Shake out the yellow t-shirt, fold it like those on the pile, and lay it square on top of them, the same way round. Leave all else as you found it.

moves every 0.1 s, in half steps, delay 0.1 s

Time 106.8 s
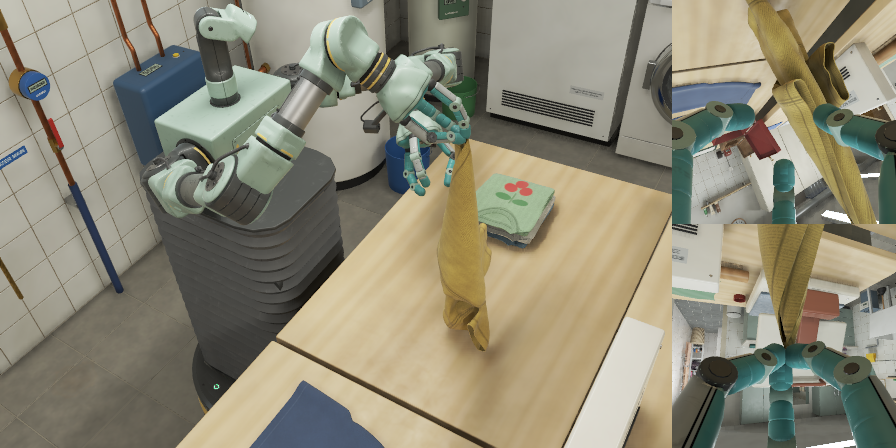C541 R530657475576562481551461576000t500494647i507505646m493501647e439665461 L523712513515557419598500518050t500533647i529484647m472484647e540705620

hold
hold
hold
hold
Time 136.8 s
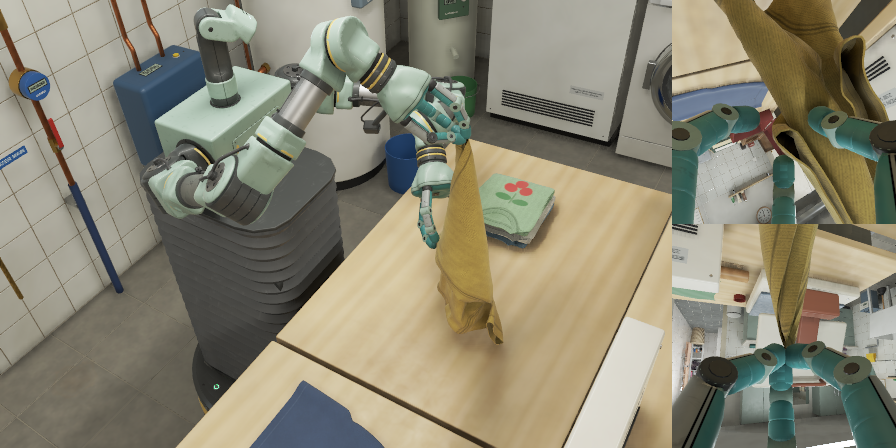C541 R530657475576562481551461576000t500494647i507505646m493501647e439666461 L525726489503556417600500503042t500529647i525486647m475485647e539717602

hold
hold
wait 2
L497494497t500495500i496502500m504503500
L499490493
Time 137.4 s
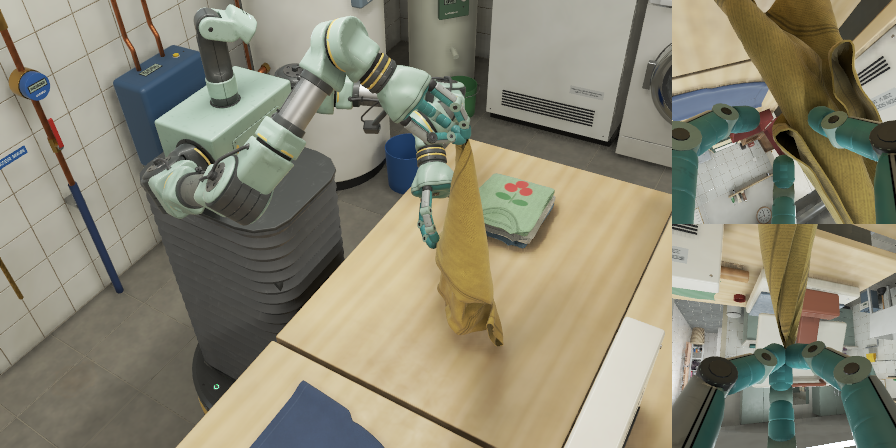C541 R530657475576562481551461576000t500494647i507505646m493501647e439666461 L525726489503556417600500503042t500529647i525486647m475485647e539717602

L499490493t500495500i496502500m504503500
Lt500495500i496503500m505503500
L496496498t500495500i496503500m505502500
Lt500495500i496503500m505502500
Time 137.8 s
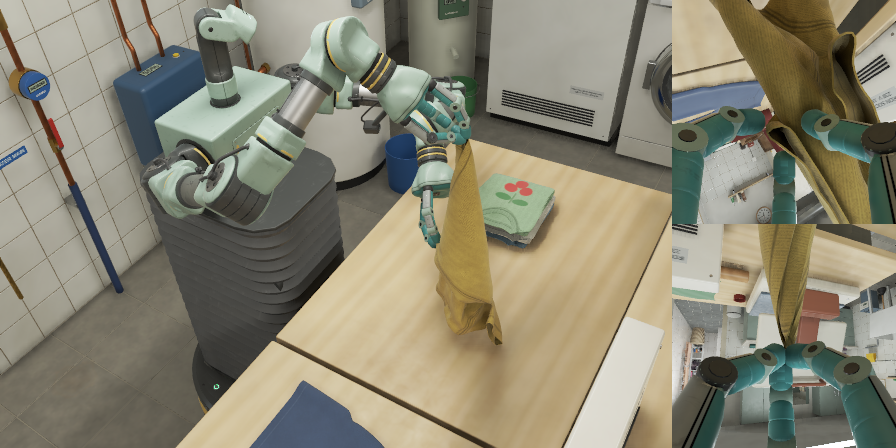C541 R530657475576562481551461576000t500494647i507505646m493501647e439666461 L525725488503556417600500503031t500523647i521488647m480489647e539716601

Lt500495500i495502500m505503500
Lt500495500i495502500m505503500
Lt500495500i495502500m505503500
Lt500495500i495503500m505503500
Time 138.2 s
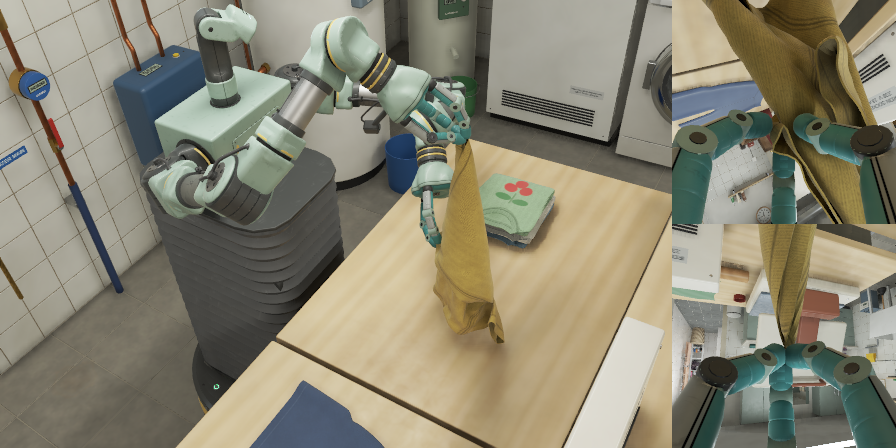C541 R530657475576562481551461576000t500494647i507505646m493501647e439666461 L525725487503556417600500503018t500516647i515491647m486492647e539716600

Lt500495500i495503500m505503500
Lt500495500i495503500m505503500
Lt500494499i495503499m506503499
Lt500493499i494503499m507504499
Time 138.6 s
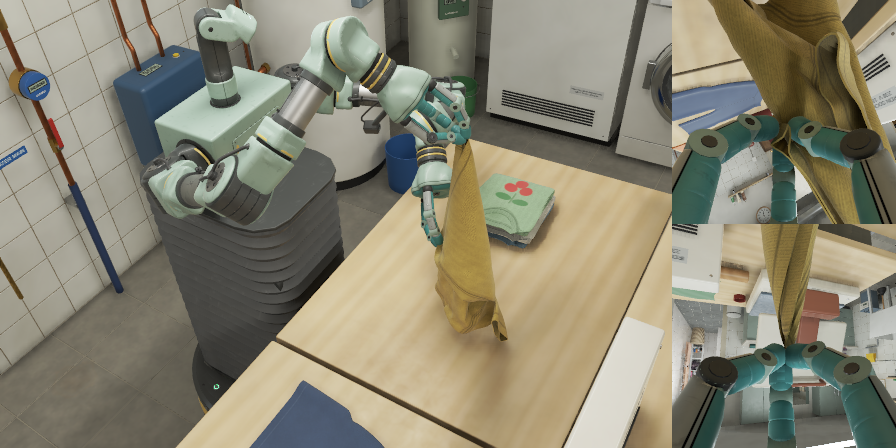C541 R530657475576562481551461576000t500494647i507505646m493501647e439666461 L525725487503556417600500503008t500511647i511494647m490494648e539716600

Lt500493499i494504499m508505498
Lt500498499i493504499m503503498
Li492505498
Lt500492496i492504495m510507494
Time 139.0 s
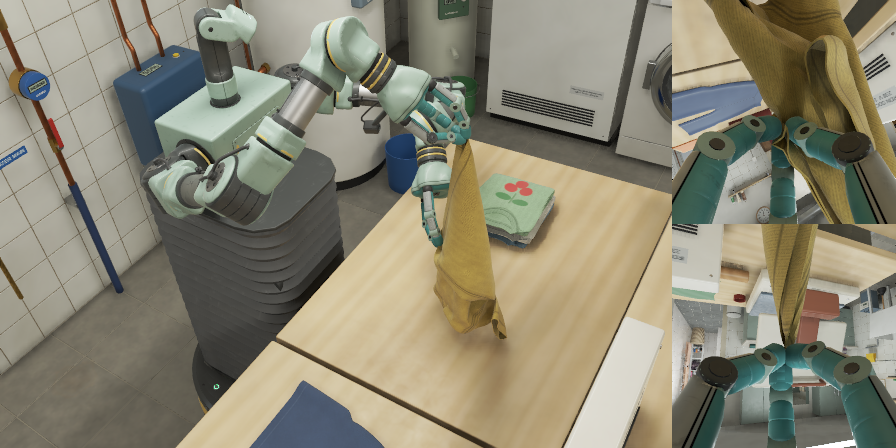C541 R530657475576562481551461576000t500494647i507505646m493501647e439666461 L525725487503556417600500503005t500509649i509495649m491494650e539716600

Lt500488495i489506493m514509493
Lt500486494i487507491m516510491
hold
hold
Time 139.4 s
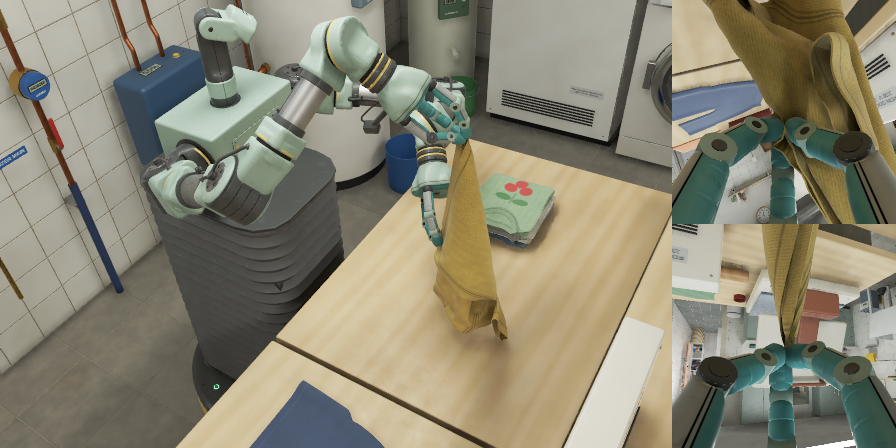C541 R530657475576562481551461576000t500494647i506505646m493501647e439666461 L525725487503556417600500503003t500509648i508495648m492494649e539716600

L496492509500498500500
L495488517500496500500
L495482524502492501500
L493480527503490499500
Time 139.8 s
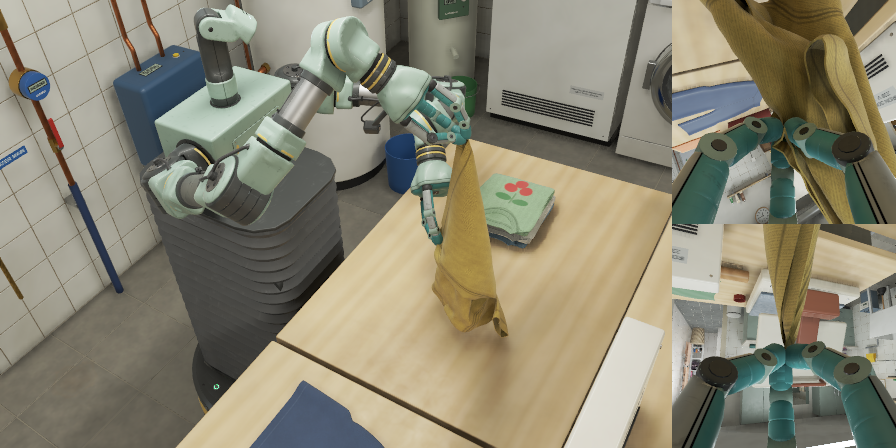C541 R530657475576562481551461576000t500494647i506505646m493501647e439666461 L525724488504556417600500504003t500508648i508495648m492494649e539716601

L492476531503488499500
L490472535503488499500
L488472534504488502500
L490474530504490502500
